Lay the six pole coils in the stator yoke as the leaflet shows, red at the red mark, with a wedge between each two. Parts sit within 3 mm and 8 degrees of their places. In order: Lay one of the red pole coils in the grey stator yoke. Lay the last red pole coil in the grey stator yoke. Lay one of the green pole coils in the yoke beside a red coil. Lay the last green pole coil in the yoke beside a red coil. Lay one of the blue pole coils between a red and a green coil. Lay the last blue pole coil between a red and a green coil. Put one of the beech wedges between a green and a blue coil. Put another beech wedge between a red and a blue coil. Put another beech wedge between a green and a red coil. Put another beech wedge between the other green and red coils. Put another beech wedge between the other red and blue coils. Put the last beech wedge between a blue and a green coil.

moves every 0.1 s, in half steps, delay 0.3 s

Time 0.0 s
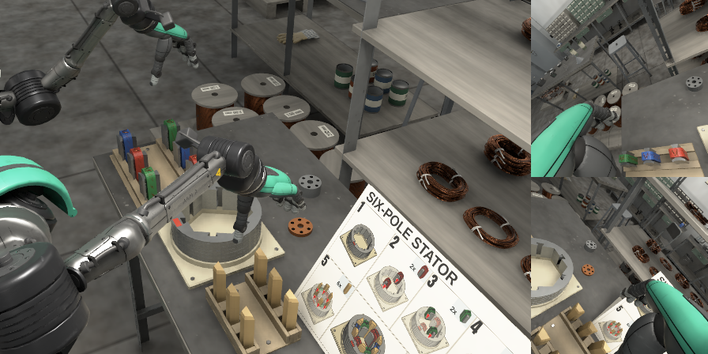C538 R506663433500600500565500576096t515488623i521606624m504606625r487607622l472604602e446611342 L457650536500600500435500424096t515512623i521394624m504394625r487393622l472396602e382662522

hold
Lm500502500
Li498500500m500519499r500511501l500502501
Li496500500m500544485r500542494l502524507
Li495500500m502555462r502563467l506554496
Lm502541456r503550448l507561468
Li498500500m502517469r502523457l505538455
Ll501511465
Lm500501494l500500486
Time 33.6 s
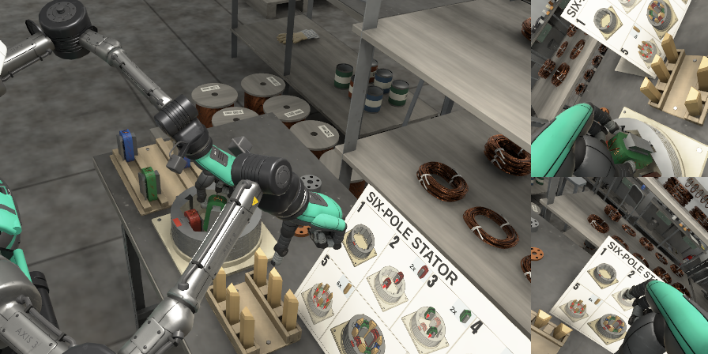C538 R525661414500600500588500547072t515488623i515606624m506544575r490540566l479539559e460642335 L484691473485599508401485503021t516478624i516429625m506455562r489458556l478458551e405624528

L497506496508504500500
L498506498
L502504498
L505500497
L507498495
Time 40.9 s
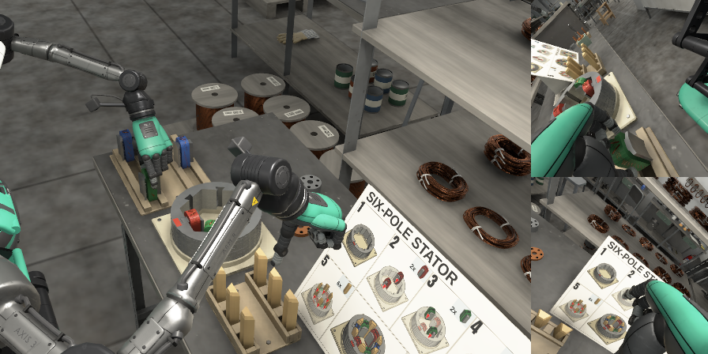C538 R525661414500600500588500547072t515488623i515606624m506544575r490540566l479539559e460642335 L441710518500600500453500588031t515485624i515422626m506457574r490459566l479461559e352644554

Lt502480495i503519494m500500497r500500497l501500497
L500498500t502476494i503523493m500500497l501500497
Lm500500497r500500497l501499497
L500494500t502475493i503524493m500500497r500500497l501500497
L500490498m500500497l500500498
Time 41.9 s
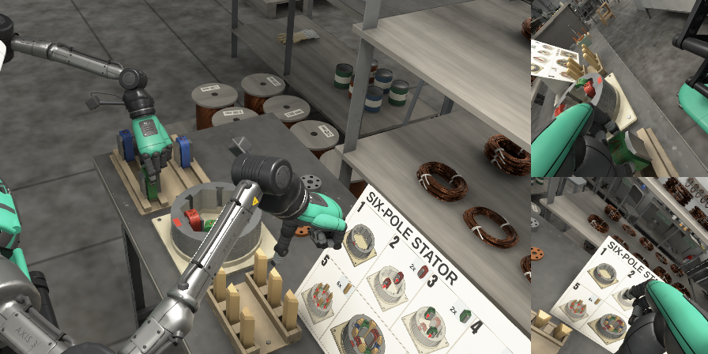C538 R525661415500600500588501547072t515488623i515606624m506544575r490540566l479539559e460642335 L441708518500600500453500588020t515478624i515430625m506457567r490460560l479460554e352643554

Re498496498 L554402475494460499500m500499498r500499498l500499499e522472500
L585438465489438498500e538472497
L604468461487424494500e550470494
L604492461488422492500e557470491
L599500462490426492500
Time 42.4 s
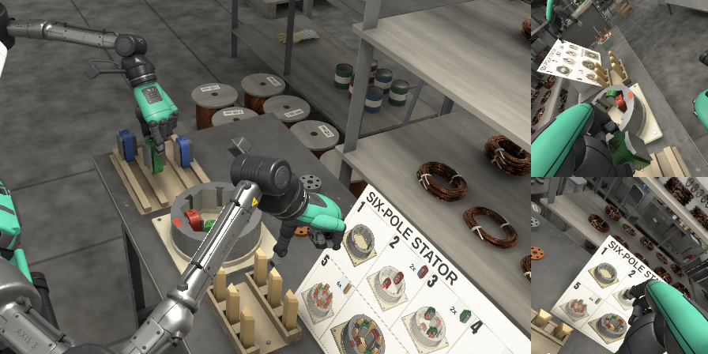C538 R525661415500600500588500548072t515488623i515606624m506544575r490540566l479539559e460642335 L448684515500600497437502578020t515478624i515430625m507456564r490458557l478459552e352637554

L591498464492430489500
L579514466494438489500
L567530468496446489500
L545538481498466492500
L521536494
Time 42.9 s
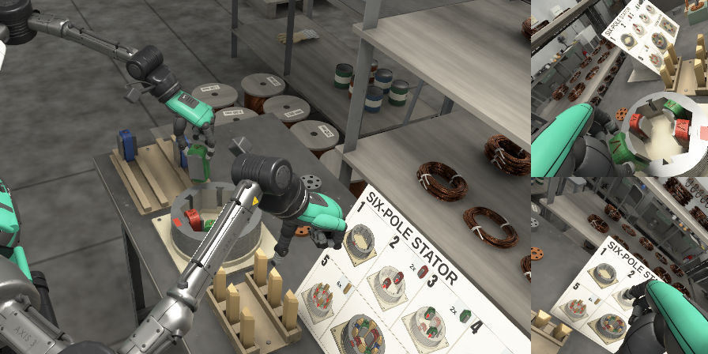C538 R525661414500600500588501547072t515488623i515606624m506544575r490540566l479539559e460641335 L474683505509599491403511523020t515478624i515430625m506456563r490458556l478459551e367629551

L502520502502496498500
hold
hold
hold
L500496500
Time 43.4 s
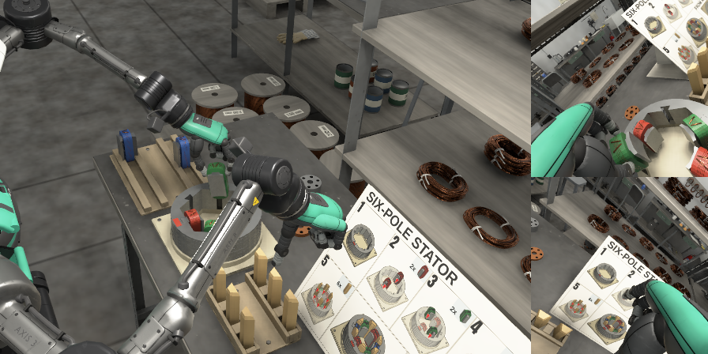C538 R525662415500600500588501548072t515488623i515606624m506544575r490540566l479539559e460641335 L482692502515599492401515503021t515478624i515430625m506456563r490458556l478459551e378629548

L500496500
L500498502496500499500
L501500504487500498500
L501502506485498497500e493506504
L501504504
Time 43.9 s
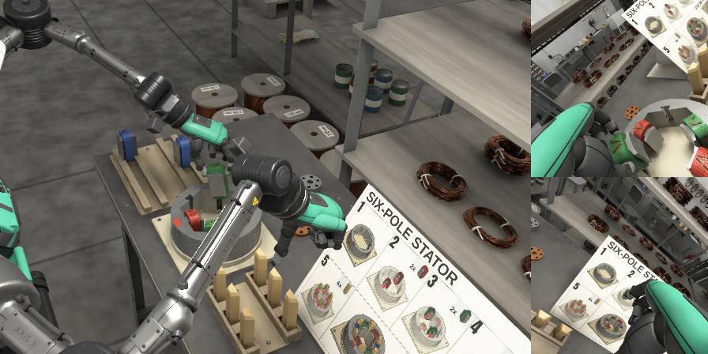C538 R525661414500600500588500547072t515488623i515606624m506544575r490540566l479539559e460641335 L482692502515599492401515503021t515478624i515430625m506456563r490458556l478459551e378629548

L498504500
L494502501
L490498502
L489500504
L494500501501500504500
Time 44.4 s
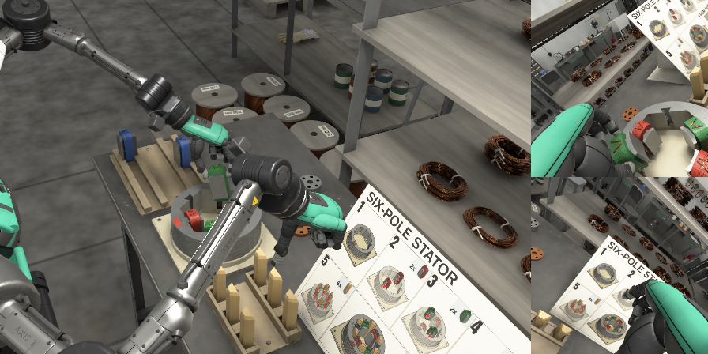C538 R525661414500600500588500547072t515488623i515606624m506544575r490540566l479539559e460641335 L482694502517598485401517501021t515478624i515430625m506456563r490458556l478459551e377631549

L504500497505500513500
L511502494510500520500t504475493m500499499r499499500
L515504491511500522500
L513502493509500516500
L507496496506500509500
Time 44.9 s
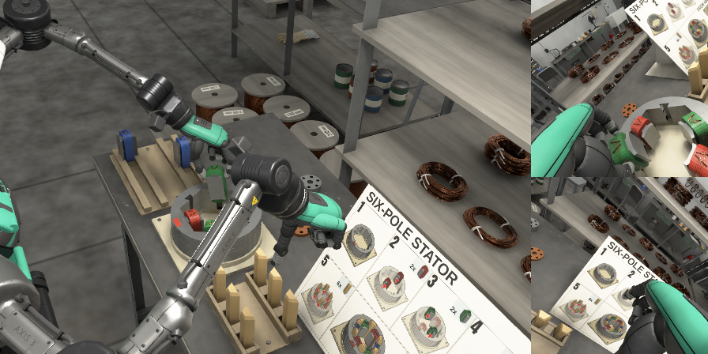C538 R525661415500600500588500547072t515488623i515606624m506544575r490540566l479539559e460641335 L482695503511599487401511502020t514478624i515430625m506456563r490458556l478459551e377630548

hold
hold
hold
hold
L498508500
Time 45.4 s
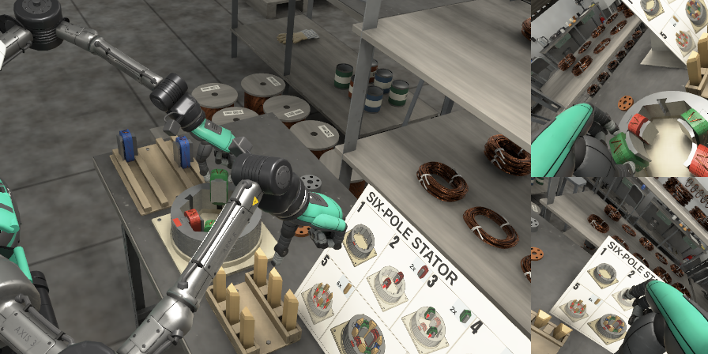C538 R525661415500600500588500548072t515488623i515606624m506544575r490540566l479539559e460641335 L484696502501600493400501502021t516478624i515430625m506455562r489457556l478459551e385628544

L498524500
L498538500e510514498
L500540500e510514498
L500536500e510516498
L500528500e506512499
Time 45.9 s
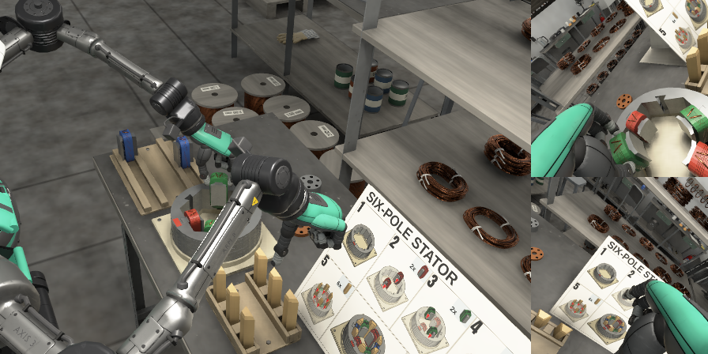C538 R525661414500600500588500547072t515488623i515606624m506544575r490540566l479539559e460641335 L483700502501600493400501502021t516478624i515430625m506455562r489457556l478459551e385629544

L500516500e504508499
L500510498e502504500
L500504500e502502500
Le500500500
hold
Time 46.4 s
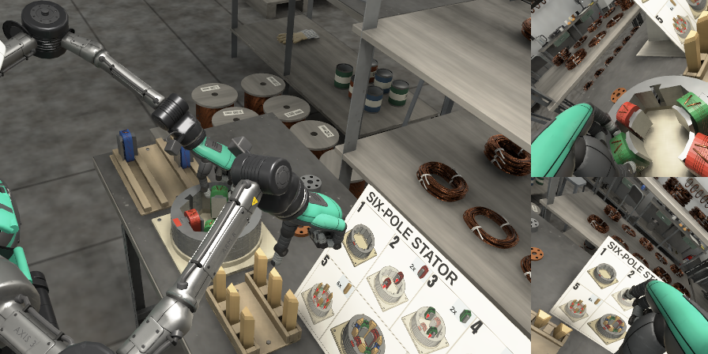C538 R525661414500600500588500547072t515488623i515606624m506544575r490540566l479539559e460641335 L484708502501600493400501502021t517479624i515430625m506455562r489457556l478459551e387632544

hold
L500502500t500481495i502517495
L500500498t500493499i501506499
Lt500501500i500499500
L500496500t500501500i500499500
L500478500502500500500t500501500i500498500
L496454501506502501500t500502500i500498500
L482430512508508500500t500505500i500495500m500501502r500501501l500501501e476464505
L463422528510518500500t500505500i500494500m500501505r500502504l500501504e450462516
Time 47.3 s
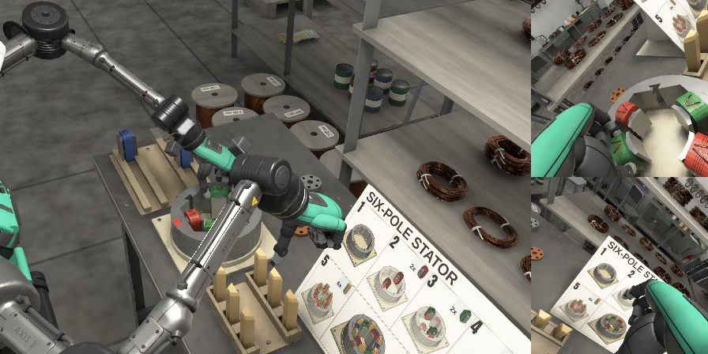C538 R525661414500600500588500547072t515488623i515606624m506544575r490540566l479539559e460641335 L484708502501600493400501502024t516481624i515428625m506455562r489457556l478459551e388633544

L433446552506532501500t499503500i500495500m500501506r500501503l500501503
L408478571502542502500m500500506r500501507l501501506
L396498584500548502500m500500506l501501504
L397500588500550502500m500500505l501501504
L399500587498550502500r500500502
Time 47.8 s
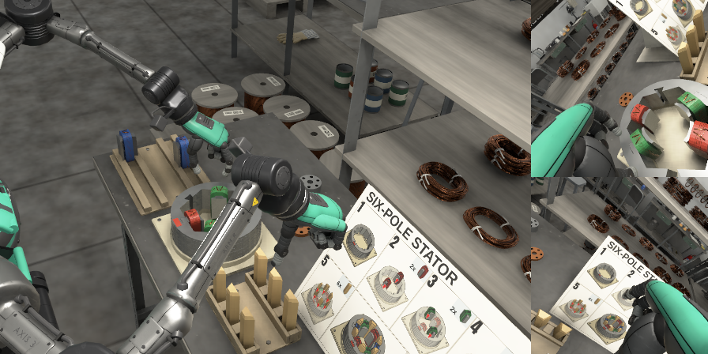C538 R525661414500600500588500548072t515488623i515606624m506544575r490540566l479539559e460641335 L477694508501600500401501514032t516486624i515422625m506456567r490459559l478460554e377626548

L401500587498550502500
L399502589498550502500
L397504590500552502500
L395502590500550500500m500500501r500500501
L397502586498548502500
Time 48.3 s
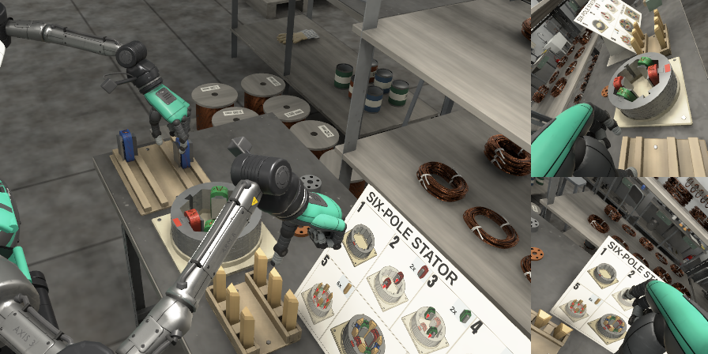C538 R525661414500600500588500547072t515488623i515606624m506544575r490540566l479539559e460641335 L451693529500600500416500554032t515486624i515421625m506456574r490460565l479461559e349637554

L409508575498542502500
L428518561498536502500
L455526540500522502500
L479528518501512504500
L493518505
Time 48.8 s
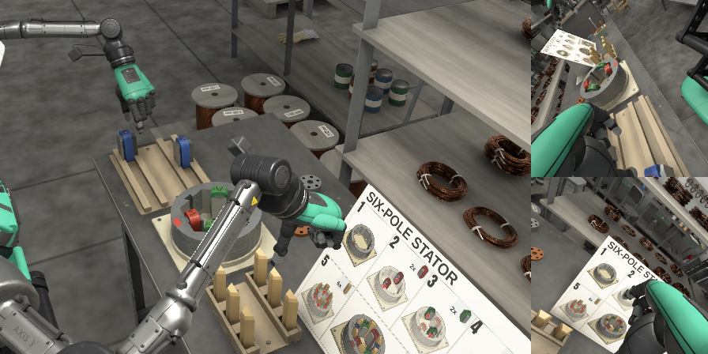C538 R525661414500600500588500547072t515488623i515606624m506544575r490540566l479539559e460641335 L426694551501600500445501583032t515486624i515421625m506456574r490460566l479461559e335641552

hold
hold
hold
L498518502500498500500
L498534502500496498500
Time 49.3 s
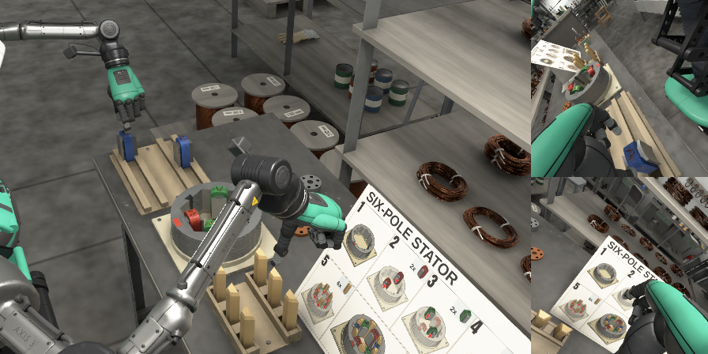C538 R525661414500600500588500547072t515488623i515606624m506544575r490540566l479539559e460641335 L420698556500600500454500589032t515486624i515421625m506456574r490460566l479461559e335642552

L500546502
L500548502
L500542502
L500528502
L500514502
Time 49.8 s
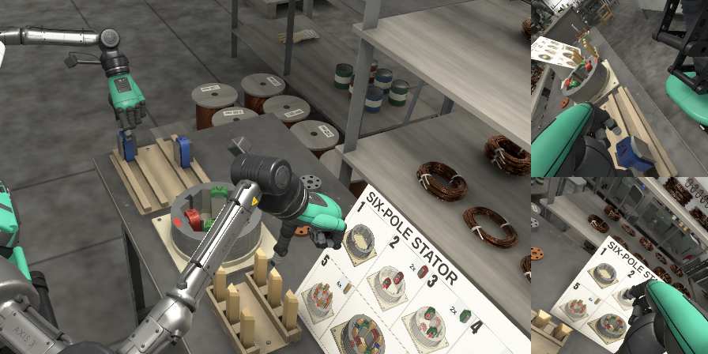C538 R525661414500600500588500547072t515488623i515606624m506544575r490540566l479539559e460641335 L420706557500600500453501588032t515486624i515421625m506456574r490460566l479461559e335643552

L500504500
hold
hold
Lt500497500i500503500
Lt500491500i500508500
Lt500488500i500512500
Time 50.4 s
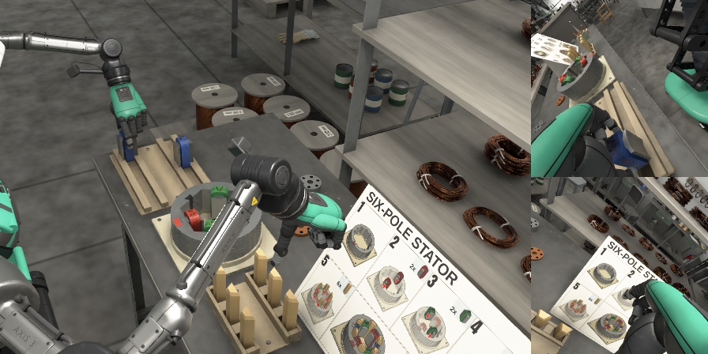C538 R525661414500600500588500547072t515488623i515606624m506544575r490540566l479539559e460641335 L420711557500600500453501588032t515486624i515421625m506456574r490460566l479461559e336644552

Lt500498500i500503500
Lt500493498i501509498m500500498r500500498l500499499
Lt501483495i502518495m500500497r500500497l501500497
Lt502477493i503523493m500500497
L500492500t502478494m500500497r500500497l501499497
L500484500t502476494i504525493m500500497r500500497l501500497
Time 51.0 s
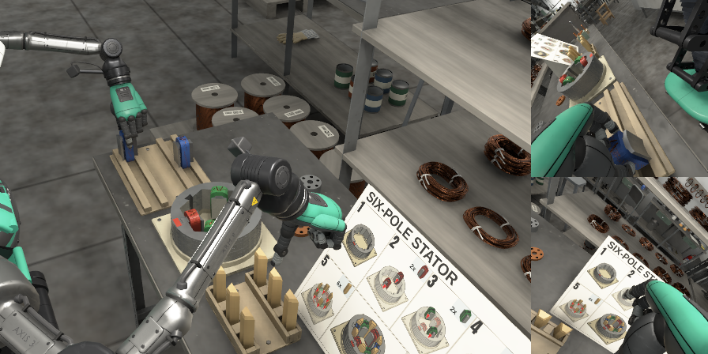C538 R525661414500600500588500547072t515488623i515606624m506544575r490540566l479539559e460641335 L420711557500600500453501588021t515478624i515428625m507456573r490460565l479461559e336644552

L498462500m500500497l500500498
L498438498t502476493m500500497r500500497l500500498
L501406496500498500500m500500497l500500498
L508390488500494500500
L523392471498476500500m500500497r500499498l500499498
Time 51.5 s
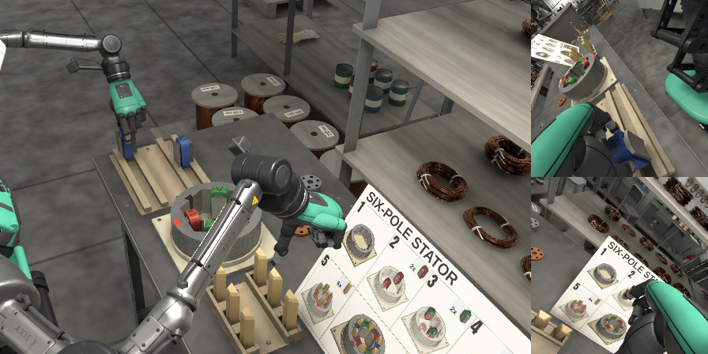C538 R525661415500600500588501548072t515488623i515606624m506544575r490540566l479539559e460641335 L420707557500600500453501588020t515477624i517429625m507456569r490460561l479461554e336644552

L539410449496454501500
L552444431496436499500
L559476419495424497500t503476493m500499498r500499498l500499499
L561494417493420497500
L561496419493422495500
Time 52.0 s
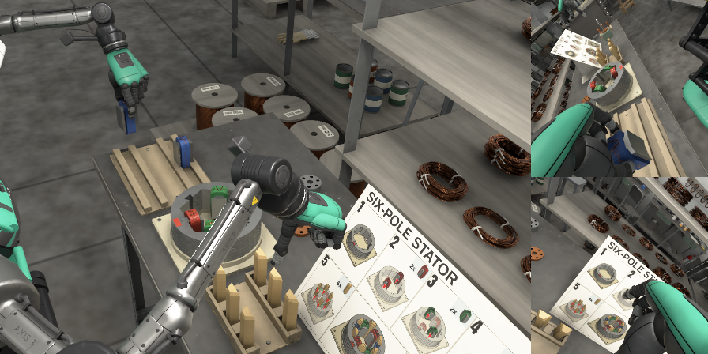C538 R525661415500600500588500547072t515488623i515606624m506544575r490540566l479539559e460641335 L426683550500600498434501575020t515477624i517429626m507456564r490459558l478460552e332641551

L560494421495426495500i501524492r500498499l500499500
L560494421496428493500e537484511
L560492423498430492500e564478514
L559492425500430492500e587472515
L561498425501428494500
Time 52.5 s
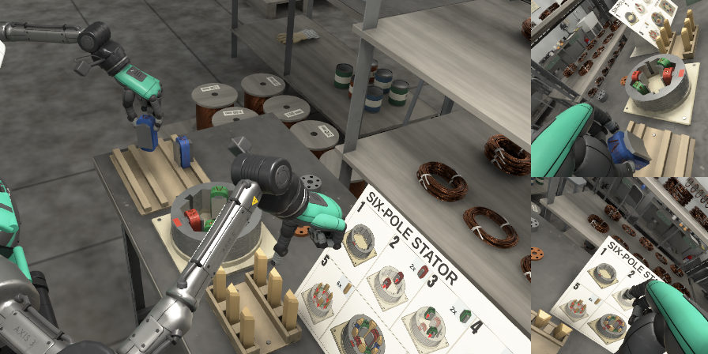C538 R525661415500600500588500547072t515488623i515606624m506544575r490540566l479539559e460641335 L441682530504600496402505518020t516477624i515429625m507455563r490457556l478458551e331641551

L564494420500424492500
L567494415500420492500
L566496413502418491500
L563506418505424493500e689480424
L552528433505438495500e650498421
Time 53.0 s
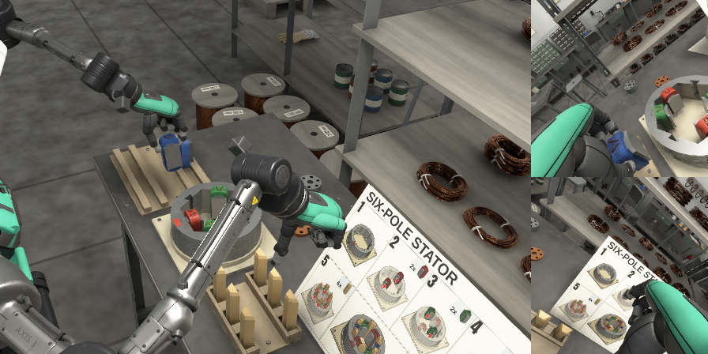C538 R525661415500600500588500547072t515488623i515606624m506544575r490540566l479539559e460641335 L457682510512599500411510455020t516477624i514429625m507455563r490457556l478458551e357634553

L536544454504458497500e601512435
L514546479502478498500e550518466
L503530495
L498512500
Lt500475493
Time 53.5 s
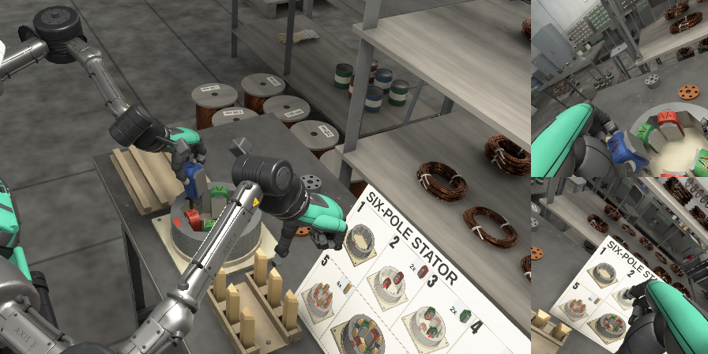C538 R525662414500600500588501547072t515488623i515606624m506544575r490540566l479539559e460641335 L470689494514599509446515417021t517478624i514429625m507455563r490457556l478458551e397632537

hold
hold
hold
hold
L496494501
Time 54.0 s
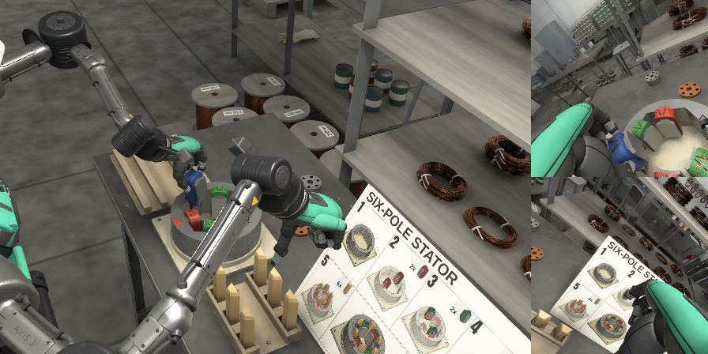C538 R525661414500600500588500547072t515488623i515606624m506544575r490540566l479539559e460641335 L470692494514599509448515416021t516478624i514429625m507455563r490457556l478458551e399634536

hold
hold
hold
L498498500497502495500
L494502501496504489500
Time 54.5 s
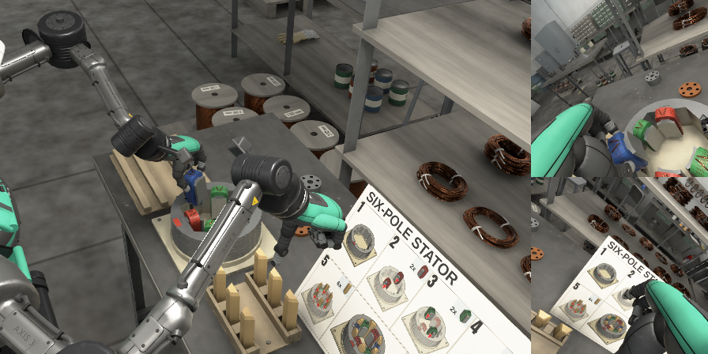C538 R525661414500600500588500547072t515488623i515606624m506544575r490540566l479539559e460641335 L470692494514599509448515416021t515478624i514429625m507455563r490457556l478458551e399634536

L494506501496502491500
L496506499
L497504496
L495500493
L493498493
